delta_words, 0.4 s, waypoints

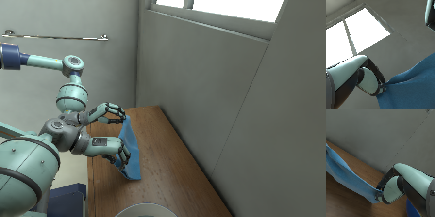R -91 457 370, 34 94 7, 92 -34 20, 4, tips 15 35 125, 21 53 126, 4 54 125, -12 47 122. L -127 437 580, 90 39 21, -38 92 -9, 4, tips 15 -35 125, 21 -54 125, 4 -54 126, -12 -48 122. Camera 548, 6 53 84, 99 -11 0

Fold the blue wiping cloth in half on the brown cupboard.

R right 61 up 50 away 13 close 4t500503499i500497499m500499500r500501500 L right 48 up 28 away 14 tipleft 1 close 4t499497499i501501500m500501500r500500500
